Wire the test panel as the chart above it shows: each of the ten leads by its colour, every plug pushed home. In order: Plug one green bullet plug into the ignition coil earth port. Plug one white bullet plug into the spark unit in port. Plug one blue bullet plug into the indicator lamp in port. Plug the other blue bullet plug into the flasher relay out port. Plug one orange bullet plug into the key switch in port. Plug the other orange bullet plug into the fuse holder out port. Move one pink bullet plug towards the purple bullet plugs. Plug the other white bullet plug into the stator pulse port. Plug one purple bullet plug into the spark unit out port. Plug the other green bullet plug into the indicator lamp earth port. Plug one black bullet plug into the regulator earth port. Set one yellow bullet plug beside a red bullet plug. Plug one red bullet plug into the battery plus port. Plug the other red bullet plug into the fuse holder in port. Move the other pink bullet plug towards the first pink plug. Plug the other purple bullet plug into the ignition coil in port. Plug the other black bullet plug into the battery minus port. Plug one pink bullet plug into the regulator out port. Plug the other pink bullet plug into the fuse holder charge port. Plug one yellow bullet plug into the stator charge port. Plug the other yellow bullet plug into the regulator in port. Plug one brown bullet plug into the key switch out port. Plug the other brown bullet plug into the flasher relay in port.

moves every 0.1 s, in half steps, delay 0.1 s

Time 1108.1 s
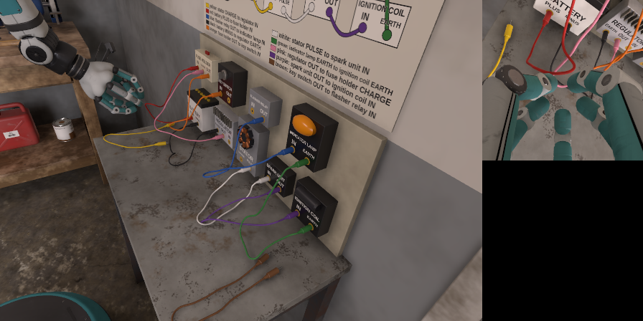C536 R428600451568567530520523405029t500478646i520493647m513518647r487518647l479493647e370464397

R496564494498506506500
R498564495498506506500
R503564497498506506500
R515562501498504506500
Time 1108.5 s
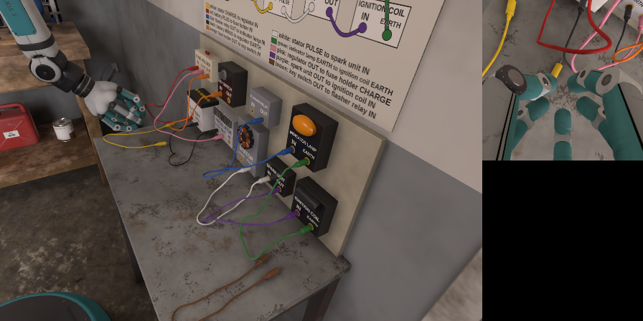C536 R427615450565571526514522403029t500478646i520493647m513518647r487518647l479493647e374473407

R526556505499502504500
R535536508499502502500
R540516512
R535506510
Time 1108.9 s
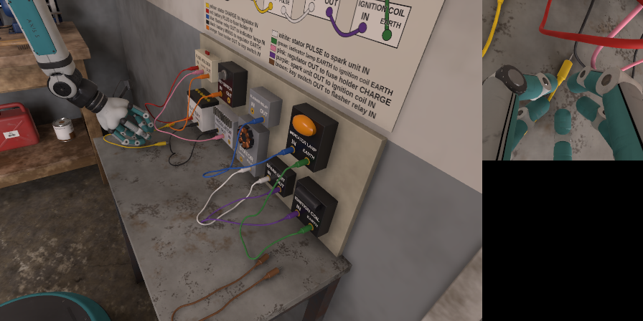C536 R433627452564573523511521403029t500478646i520493647m513518647r487518647l479493647e380483413

R525502507
R514498503
hold
hold
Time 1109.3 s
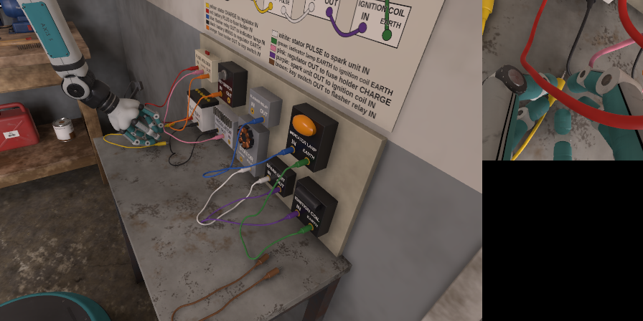C536 R438628454564573523511521403029t500478646i520493647m513518647r487518647l479493647e383485413

Rt500501500i499500500m499499500r501499500l501500500
R501504498t500503499i496502498m497496498r503496498l505502498
R504508499t500501500i500501500m499499500r500499500l501500500
R506508500
R504508499i502499501m501501501
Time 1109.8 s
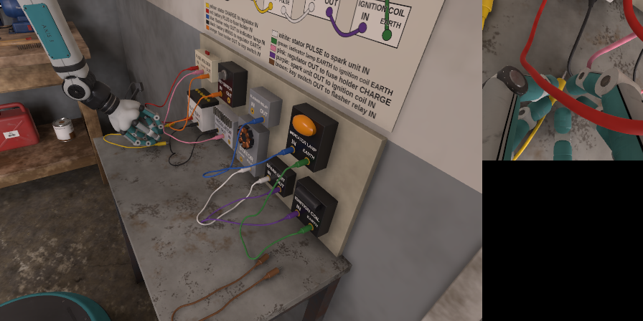C536 R439629454564573523511521403024t500480646i518494646m511516646r489516646l482494646e384486413

R504508499r500501500
R505508498
R503508497
R501506498
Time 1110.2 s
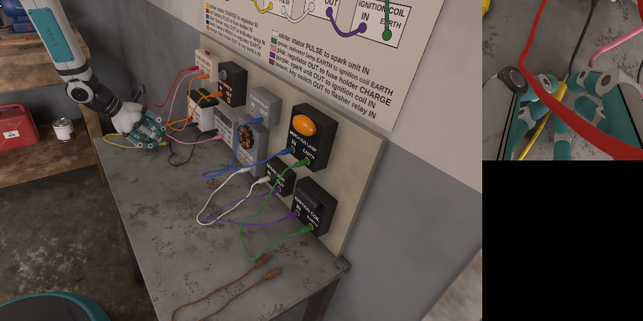C536 R440631455564573523511521403026t500479646i520493646m512517647r488517646l480493647e385488414

R499506497
R499506497
R501506498
R501506498
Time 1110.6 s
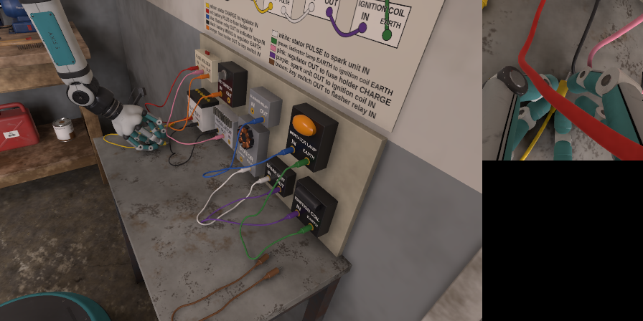C536 R440633455564573523511521403025t500479646i520493646m512517647r488517646l481493646e385489415

R501506498r498500501l498500501
R501506498l497500501
R501508496r496501502l495500502
Rr495502502
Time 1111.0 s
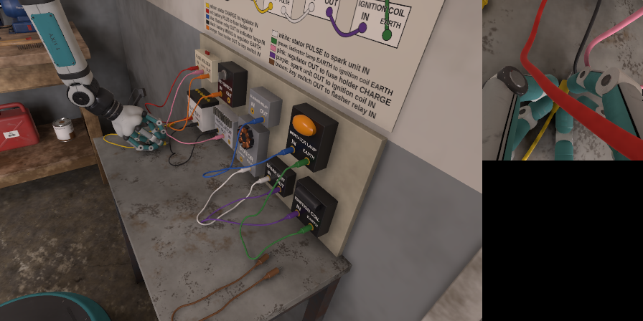C536 R440634455564573523511521403024t500479646i520493646m512517647r491516645l484493645e385490415

Rr494502503l493501503
Rr493503503l492501503
Rr492503503l491501503
Rr491504504l490502504
Rm500499500r493503503l492502503
R501510498t500504500i496501500m497497500r498499502l499502502
R501512498i493502500m497496500r500497502l503503502
Rt500505500i495502500m497496500r499497502l500502502
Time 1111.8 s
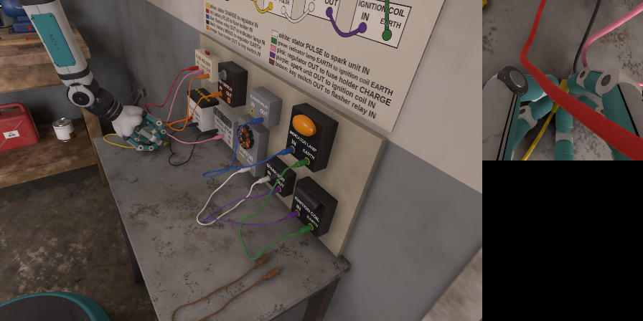C536 R439634455564573523511521403022t500480646i520493647m512516647r492515645l484493645e385490416

R503508497t500505500i495502500m497495500r499497502l500502502
Rt500505500i496502500m497496500r498497502l500503502
Rt500502499i497501499m498497498r497499500l498502501
Rt500506497i492503496m494493495r501494497l504504498
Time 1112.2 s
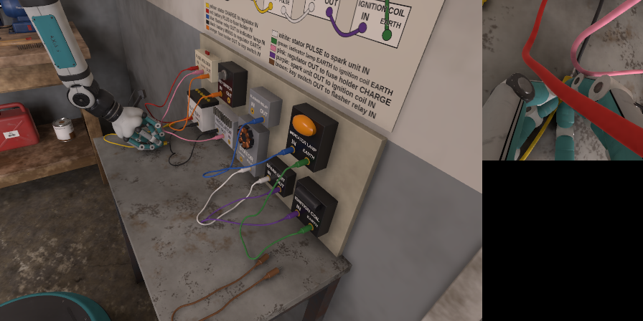C536 R439635455564573523511521403011t500485647i513496647m509512648r496510646l490494645e386491416

Rt500509495i488504493m491489492r504490494l508506495
Rt500510495i489504493m491489492r504489494l509506494
R501502496i491503495m492490494r504490496l508506496
Rt500505498i496502498m494494497r501494498l504504498
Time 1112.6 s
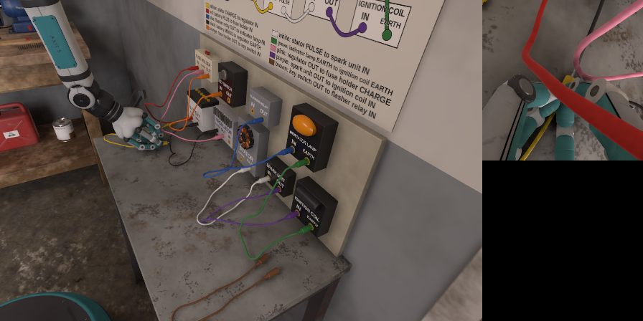C536 R440635455564573523511521403007t500487646i508497645m508509646r497509644l492494644e386491416

Rm494494496
hold
Rt500506497
hold
hold
hold
Rr501493497
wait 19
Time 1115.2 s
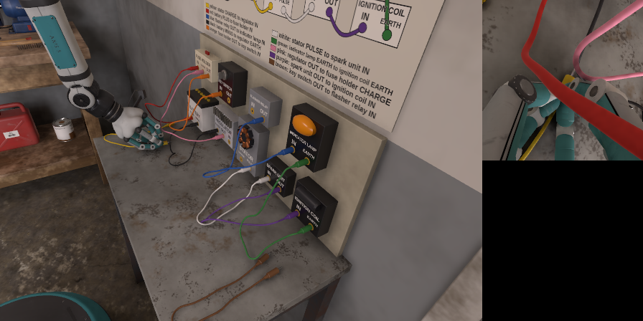C536 R440635455564573523511521403008t500487647i508497645m509509647r497509645l491494645e386491416

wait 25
R501500496
R501498496
R501496496t500507497i495502497m493493495r502493497l506505497
R501496498t500508496i494503496m492492494r503492495l507505496
